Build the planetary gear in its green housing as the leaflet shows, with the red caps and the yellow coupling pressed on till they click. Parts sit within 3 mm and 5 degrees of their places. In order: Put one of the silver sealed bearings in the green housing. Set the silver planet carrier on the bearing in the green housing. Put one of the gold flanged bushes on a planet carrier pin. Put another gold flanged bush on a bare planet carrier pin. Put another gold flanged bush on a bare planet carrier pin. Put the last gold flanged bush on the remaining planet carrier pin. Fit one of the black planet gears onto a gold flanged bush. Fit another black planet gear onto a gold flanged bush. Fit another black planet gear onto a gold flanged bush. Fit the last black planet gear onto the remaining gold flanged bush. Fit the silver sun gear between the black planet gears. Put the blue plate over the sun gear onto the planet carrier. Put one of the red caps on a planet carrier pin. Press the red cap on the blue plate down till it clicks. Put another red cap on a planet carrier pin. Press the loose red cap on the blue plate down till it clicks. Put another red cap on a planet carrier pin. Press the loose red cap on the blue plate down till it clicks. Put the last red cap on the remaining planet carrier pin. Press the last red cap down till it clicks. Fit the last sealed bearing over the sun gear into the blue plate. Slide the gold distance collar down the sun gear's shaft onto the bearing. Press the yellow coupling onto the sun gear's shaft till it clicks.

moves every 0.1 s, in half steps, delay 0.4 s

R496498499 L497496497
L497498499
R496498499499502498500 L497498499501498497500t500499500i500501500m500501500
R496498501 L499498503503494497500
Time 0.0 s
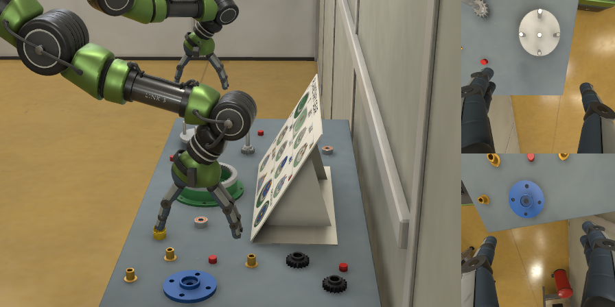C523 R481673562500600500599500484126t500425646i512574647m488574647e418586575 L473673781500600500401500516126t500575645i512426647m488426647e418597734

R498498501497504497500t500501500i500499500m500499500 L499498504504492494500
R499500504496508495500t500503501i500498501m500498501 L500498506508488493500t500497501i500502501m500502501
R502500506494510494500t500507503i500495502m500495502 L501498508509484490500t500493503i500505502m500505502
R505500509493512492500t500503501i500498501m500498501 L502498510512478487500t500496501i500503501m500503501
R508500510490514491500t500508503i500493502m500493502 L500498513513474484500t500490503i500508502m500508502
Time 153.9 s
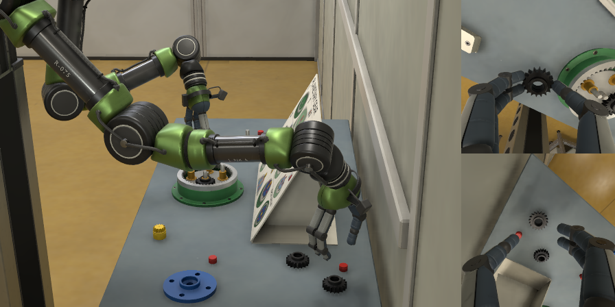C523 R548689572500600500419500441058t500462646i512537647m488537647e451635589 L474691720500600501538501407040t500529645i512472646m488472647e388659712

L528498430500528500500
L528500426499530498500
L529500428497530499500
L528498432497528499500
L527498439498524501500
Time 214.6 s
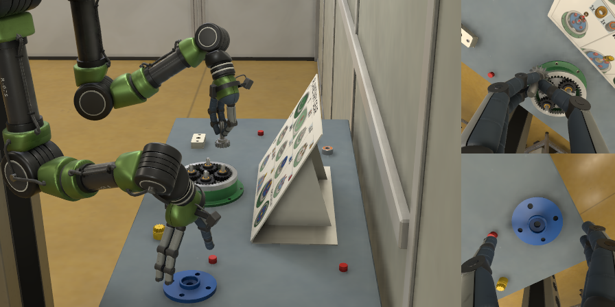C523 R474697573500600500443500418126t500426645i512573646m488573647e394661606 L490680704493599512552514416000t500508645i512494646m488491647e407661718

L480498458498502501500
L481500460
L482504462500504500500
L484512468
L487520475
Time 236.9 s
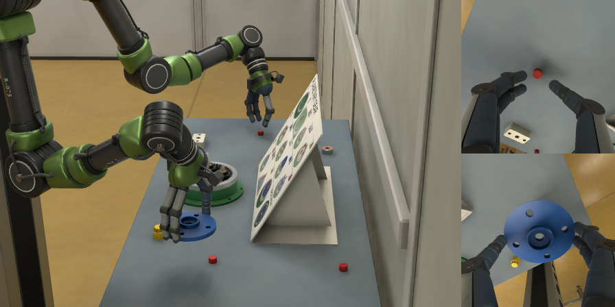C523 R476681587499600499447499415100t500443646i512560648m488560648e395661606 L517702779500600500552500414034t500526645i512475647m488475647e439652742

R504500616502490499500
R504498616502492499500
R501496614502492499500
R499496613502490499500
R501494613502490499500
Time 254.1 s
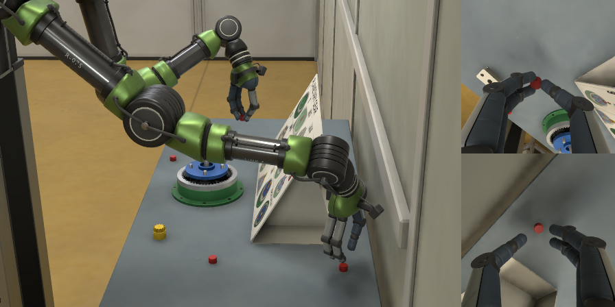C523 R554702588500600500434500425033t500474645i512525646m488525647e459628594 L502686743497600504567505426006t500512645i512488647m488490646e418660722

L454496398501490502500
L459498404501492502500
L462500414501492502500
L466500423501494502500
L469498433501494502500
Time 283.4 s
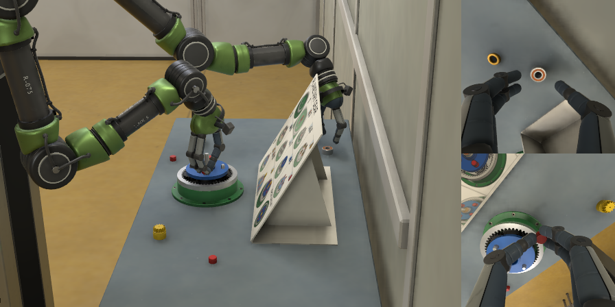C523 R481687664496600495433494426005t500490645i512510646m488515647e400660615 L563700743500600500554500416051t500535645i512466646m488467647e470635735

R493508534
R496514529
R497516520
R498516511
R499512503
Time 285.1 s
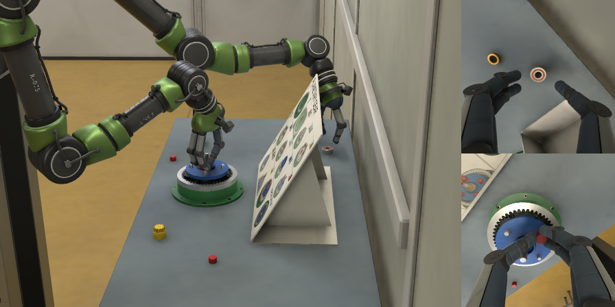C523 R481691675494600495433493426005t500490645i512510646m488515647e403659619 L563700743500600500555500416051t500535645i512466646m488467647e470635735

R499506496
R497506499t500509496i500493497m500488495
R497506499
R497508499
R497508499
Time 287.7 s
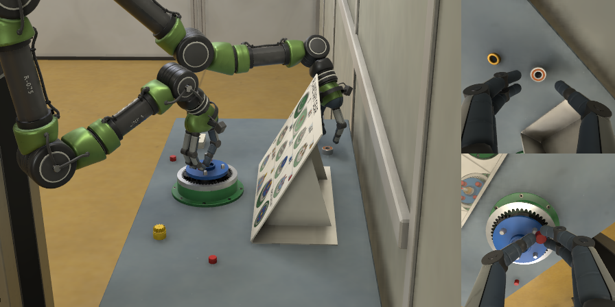C523 R478690674499600499429499430007t500489644i512512645m488516646e398660615 L563700743500600500554500416051t500535645i512466646m488467647e470635735

R497504497t500520489i500485493m500481492
R497510497t500520489m500480491
R497514497i500489495m500478490
R499516498m500477490
R499514498t500519490i500488495
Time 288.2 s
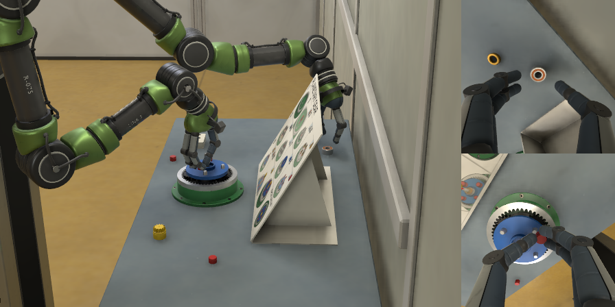C523 R478690674500600500429500430003t500491643i512507644m488516646e398660615 L563700743500600500554500416051t500535645i512466646m488467647e470635735

R499512498
R497512499
R497514499t500521488i500486493m500474487
R497516499m500471485
R496518499m500469484
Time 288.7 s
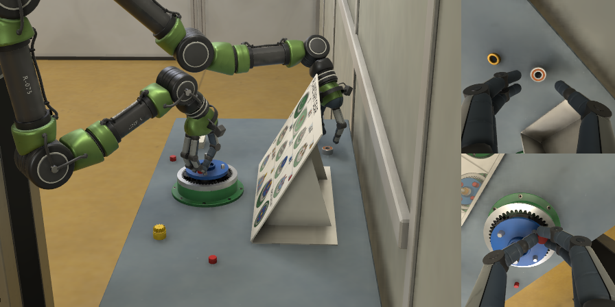C523 R478692673500600500429500430002t500492642i512507644m488516646e397661614 L563700743500600500554500416051t500535645i512466646m488467647e470635735

R496520499t500517491i500490495m500468484
R496522499t500516492i500492496m500467483
R496522499
R496524499t500516491i500491495m500473488
Rt500510495i500491496m500494499
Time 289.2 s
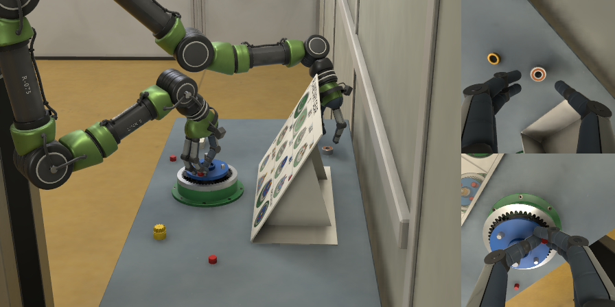C523 R478693673500600500429500430000t500497640i512502642m488519647e397661614 L563700743500600500554500416051t500535645i512466646m488467647e470635735

hold
Rt500507497m500497501
Rt500508496i500493498m500495499
Ri500493498
Rt500508495i500493498m500495498
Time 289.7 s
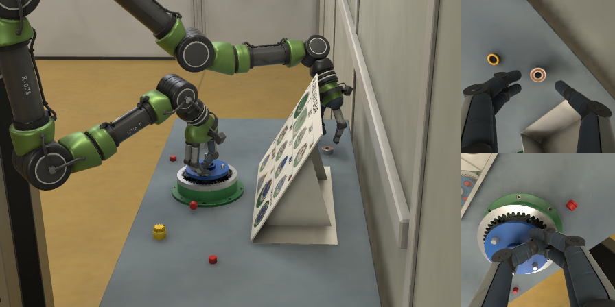C523 R478697673500600500429499430000t500509634i512495638m488494636e396661614 L563700743500600500554500416051t500535645i512466646m488467647e470635735

R500500500t500505498i500495499m500497500
R500492500t500502500i500498501m500499502
R501480502t500500501i500499502m500501502
R499468503t500500501i500500501m500501502
R497462497500498500500t500499501i500500501m500501501
R493464488t500491504i500506502m500506503
R490474474498494501500t500480507i500515505m500514505
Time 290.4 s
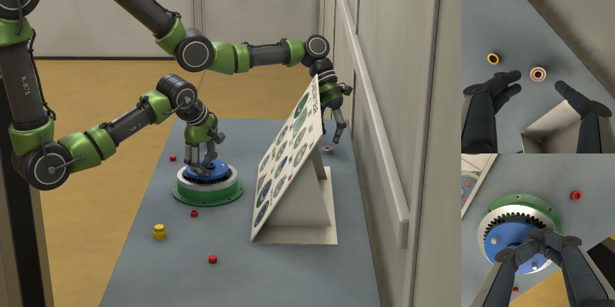C523 R478696673500600500429500430000t500510637i512493640m488495640e396661614 L563700743500600500555500416051t500535645i512466646m488467647e470635735

R486486462498492501500t500476508i500520505m500519505
R484496450499488503500t500480507i500516505m500516505
R482502439497486503500t500475507i500521505m500522505
R480504428497484503500t500480507i500518506m500517506
R476504423497484503500t500475507i500525506m500522506
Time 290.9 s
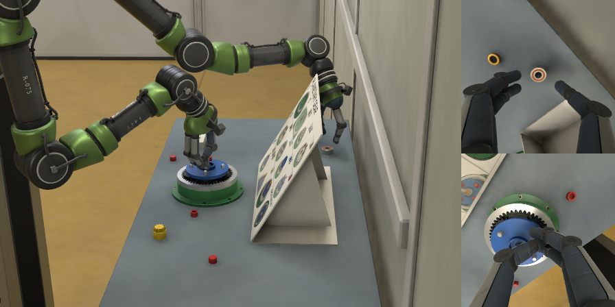C523 R478690672500600499430499429000t500506638i512496642m488497641e396661614 L563700743500600500555500416051t500535645i512466646m488467647e470635735

R477504425497484503500t500479507i500519506m500518506
R477504430497486503500t500474507i500523505m500526506
R480514439496488501500t500491502i500507501m500508501
R484526450496490501500t500489500i500511500m500511500
R489540464t500484500i500516500m500515500
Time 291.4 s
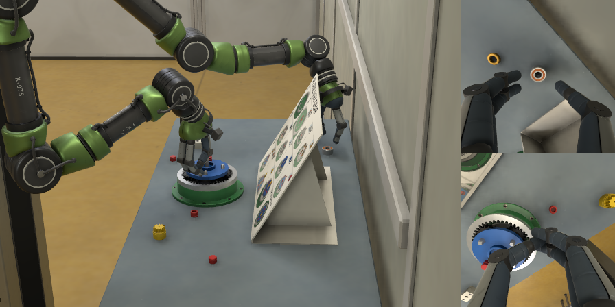C523 R474690659498600498437497422000t500496641i512506643m488506643e390661609 L563700743500600500554500416051t500535645i512466646m488467647e470635735

R494546477498496501500t500483500i500517500m500516500
R496548489
R495546493i500506500
R499540496
R499532496
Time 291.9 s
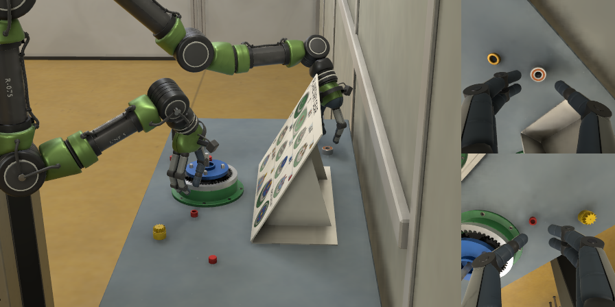C523 R471694649497600496443495418036t500473645i512526646m488526647e385661607 L563700743500600500555500416051t500535645i512466646m488467647e470635735

R499522498
hold
hold
hold
hold
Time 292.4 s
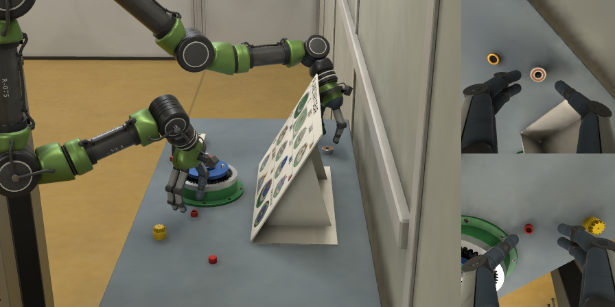C523 R471703648497600495444494418059t500461645i512538646m488538646e382661606 L563700743500600500554500416051t500535645i512466646m488467647e470635735

R497508497
R494516496
R494522494
R494522494
R494520496
R495518498
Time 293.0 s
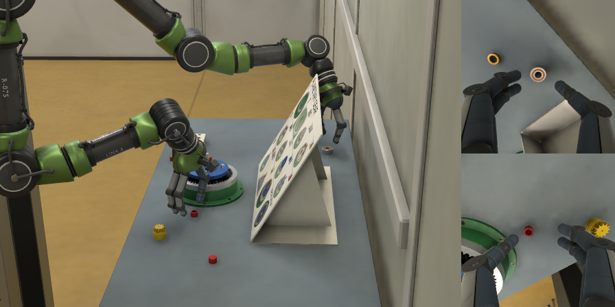C523 R471704648497600495444494418059t500461645i512538646m488538646e382661606 L563700743500600500554500416051t500535645i512466646m488467647e470635735

R497514497
R497512499
hold
R497504499
hold
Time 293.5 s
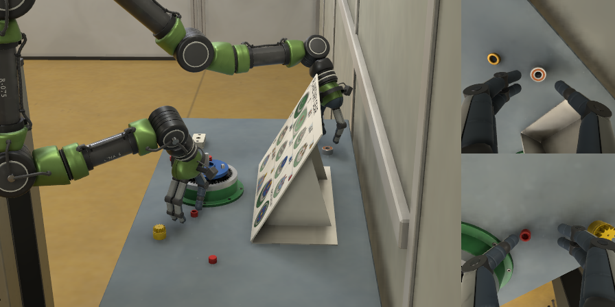C523 R470709647497600495444494418059t500461645i512538646m488538646e381661606 L563700743500600500554500416051t500535645i512466646m488467647e470635735

hold
R497500497
hold
R495496493
R495494491
R492492490
R493490492
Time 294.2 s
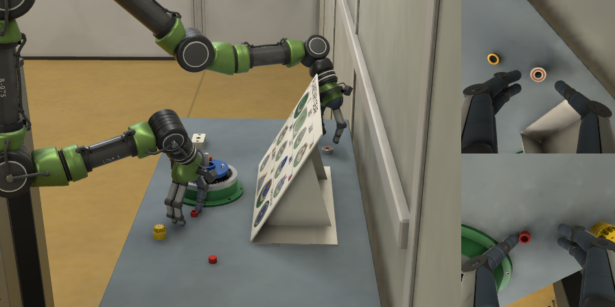C523 R470710647497600495443495418060t500461645i512538646m488538646e380661606 L563700743500600500555500416051t500535645i512466646m488467647e470635735

R492490490
R492490490
R491490488
R490490489
R490492489
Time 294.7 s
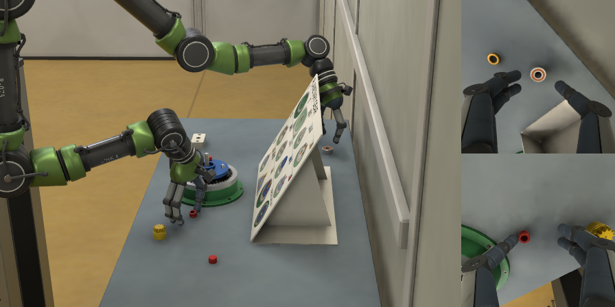C523 R469709645497600495444494418060t500461645i512538646m488538646e379660606 L563700743500600500554500416051t500535645i512466646m488467647e470635735

R490492489
R491494488
R492496490
R492498490t500501500
R493498492
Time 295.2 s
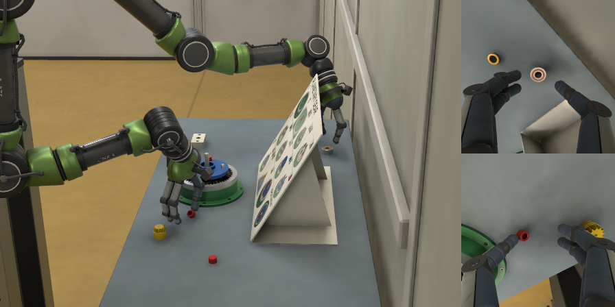C523 R468707643497600495444494418060t500461645i512538646m488538646e378660605 L563700743500600500555500416051t500535645i512466646m488467647e470635735

hold
hold
hold
hold
hold
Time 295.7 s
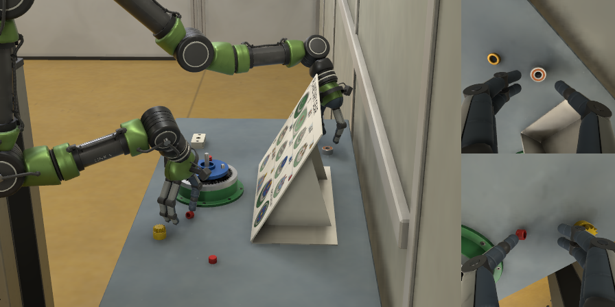C523 R467706642497600495444494418059t500461645i512538646m488538646e376660605 L563700743500600500555500416051t500535645i512466646m488467647e470635735

R501502504
R505502509t500500501
R512502515
R513502519t500504500i500497500m500497500
R512504517
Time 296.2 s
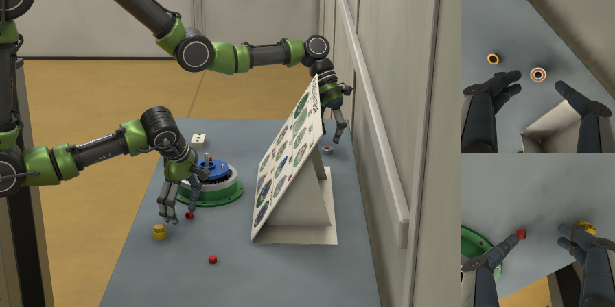C523 R467706642497600495444494418059t500461645i512538646m488538646e376660605 L563700743500600500554500416051t500535645i512466646m488467647e470635735

R509506514t500507499i500495500m500495500
R505510507t500507499i500494500m500494500
R501510504t500503500i500497500m500497500
R498510501t500499500i500495500m500495500
R498510501i500495500m500495500
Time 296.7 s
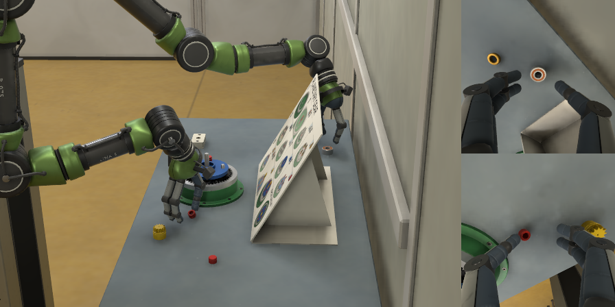C523 R469707645497600495444494418053t500465645i512535646m488535646e379660606 L563700743500600500554500416051t500535645i512466646m488467647e470635735

R497508499
Rt500502500i500499500m500499500
Rt500508499i500497499m500497499
R497500499t500504500i500498500m500498500
Rt500504500
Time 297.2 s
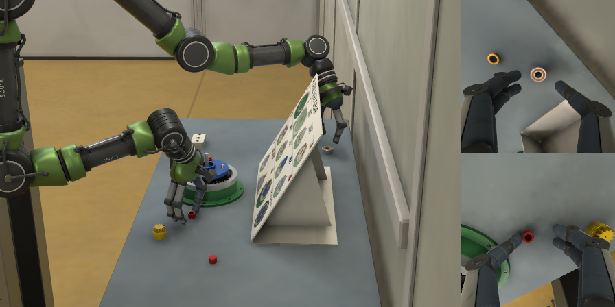C523 R469709646497600495444494418044t500467645i512528646m488528647e380660606 L563700743500600500554500416051t500535645i512466646m488467647e470635735

Rt500503500i500497500m500497500
Rt500499500i500501500m500501500
R498500501t500504499i500496499m500496499
R501502502t500500501i500501500m500501500
hold
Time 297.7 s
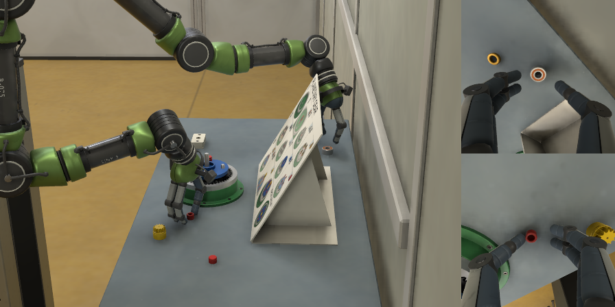C523 R469710646497600495444494418037t500472645i512526646m488526646e380660606 L563700743500600500554500416051t500535645i512466646m488467647e470635735

R501502502i500502501
Rt500499500
hold
R497500497
R495498493
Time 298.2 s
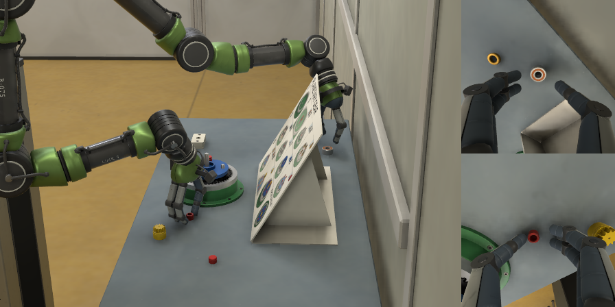C523 R470710646497600495444494418034t500474645i512526646m488525646e380660606 L563700743500600500554500416051t500535645i512466646m488467647e470635735

R493496492t500498501
R492494490
R492492490
R490490491
R491490488
R491490488
R491492488
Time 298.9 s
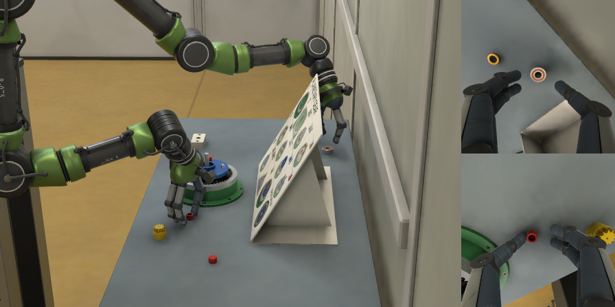C523 R469710645497600495444494418036t500472646i512526647m488526646e379660605 L563700743500600500555500416051t500535645i512466646m488467647e470635735

R491492488
R491494488
R491494488
R491496488t500501499
R492496490
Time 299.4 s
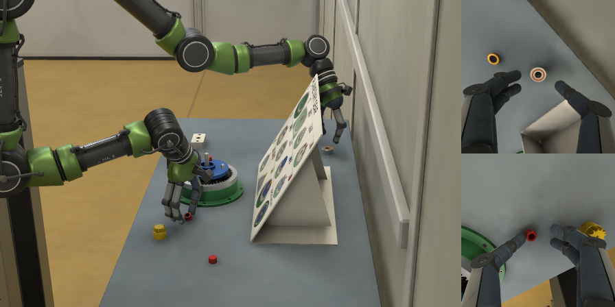C523 R468708643497600495443494418037t500472646i512526647m488526646e377660605 L563700743500600500555500416051t500535645i512466646m488467647e470635735

R493494492
R494492494t500501500
R496492495
R497492497
hold
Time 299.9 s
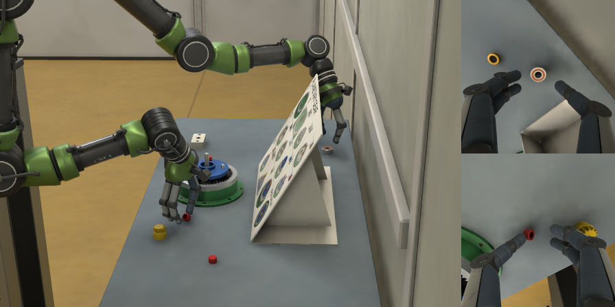C523 R467707641497600495444494418036t500473645i512526647m488526646e376660605 L563700743500600500555500416051t500535645i512466646m488467647e470635735

hold
hold
hold
R499498504
R501500508
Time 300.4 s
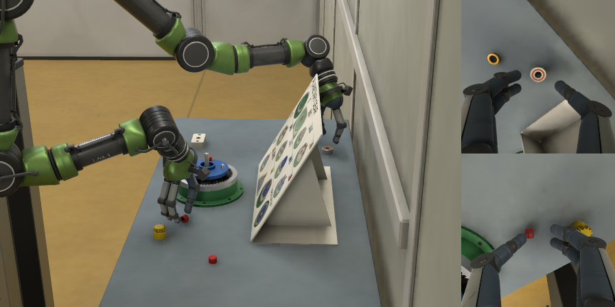C523 R466706641497600495444494418035t500473645i512526647m488526646e375660605 L563700743500600500554500416051t500535645i512466646m488467647e470635735

R501502508
R500506506
R499510503
R499512503
R500512500
R499512498
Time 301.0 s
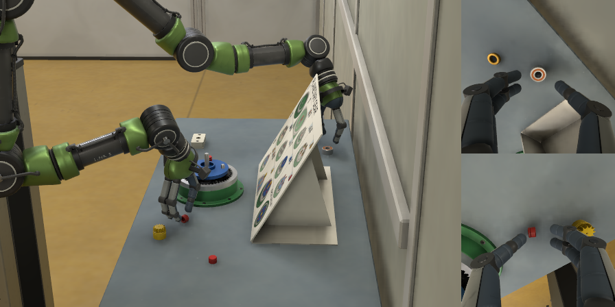C523 R467706642497600495444494418035t500473645i512526647m488526646e376660605 L563700743500600500554500416051t500535645i512466646m488467647e470635735

R499512498
R497510497
R497508499
hold
hold
